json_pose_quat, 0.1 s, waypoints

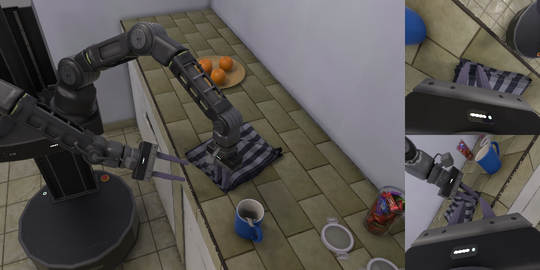R 477 432 106, 25 88 -41, 69 -46 -56, 40. L 494 561 25, 0 0 -100, -92 -40 0, 21. Camera 1091 252 879, -67 26 -70, 35 94 2
{"right": {"position": [0.477, 0.432, 0.106], "rotation": [0.451, -0.798, -0.260, -0.304], "gripper": 0.040}, "left": {"position": [0.494, 0.561, 0.025], "rotation": [0.000, -0.837, 0.548, 0.001], "gripper": 0.021}}

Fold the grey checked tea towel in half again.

{"right": {"position": [0.477, 0.431, 0.107], "rotation": [0.451, -0.796, -0.264, -0.305]}, "left": {"position": [0.494, 0.561, 0.012], "rotation": [-0.001, -0.838, 0.546, 0.002], "gripper": 0.043}}
